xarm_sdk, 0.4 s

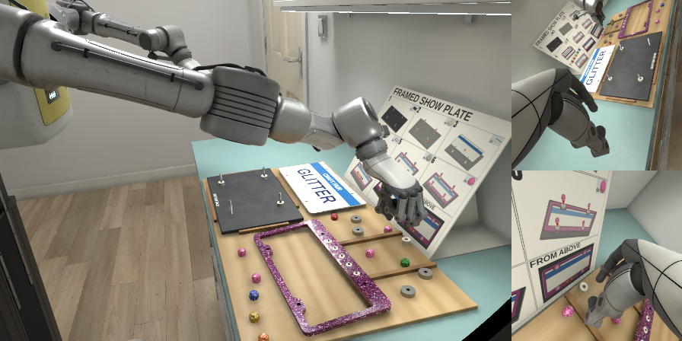R 778 -210 57, -1 -1 -100, 39 -92 0, 14, tips 16 29 122, 18 72 124, 7 47 80, -11 44 71. L 430 387 211, 0 0 -100, -71 70 0, 14, tips 16 -29 122, 18 -72 123, 7 -47 80, -11 -43 72. Base. Camera 364 -862 500, 17 91 -39, 98 -21 -7
right.set_servo_cartesian([777.9, -209.7, 56.9, 179.9, 0.5, 23.1])
right.set_gripper_position(118)
right.move_thumb(16.1, 29.1, 122.2)
right.move_index(17.5, 72.5, 123.6)
right.move_middle(6.9, 46.9, 79.8)
right.move_ring(-10.6, 43.9, 70.9)
left.set_servo_cartesian([430.1, 386.6, 211.3, 179.9, 0.0, -134.7])
left.set_gripper_position(118)
left.move_thumb(16.2, -29.1, 122.1)
left.move_index(18.0, -72.3, 123.3)
left.move_middle(6.5, -47.0, 80.3)
left.move_ring(-10.7, -43.1, 71.6)
base.move(0.0, 0.0, 0.0)

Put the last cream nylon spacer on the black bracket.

right.set_servo_cartesian([790.6, -223.7, 43.5, 179.5, 0.0, 20.5])
right.move_thumb(16.3, 28.9, 122.2)
right.move_index(17.3, 72.1, 123.6)
right.move_middle(6.9, 47.0, 79.7)
right.move_ring(-10.6, 44.0, 70.7)
left.set_servo_cartesian([430.2, 386.7, 211.3, 179.9, -0.1, -134.7])
left.set_gripper_position(119)
left.move_thumb(16.0, -28.9, 122.2)
left.move_index(17.9, -72.4, 123.3)
left.move_middle(6.5, -47.1, 81.0)
left.move_ring(-10.7, -43.1, 71.7)
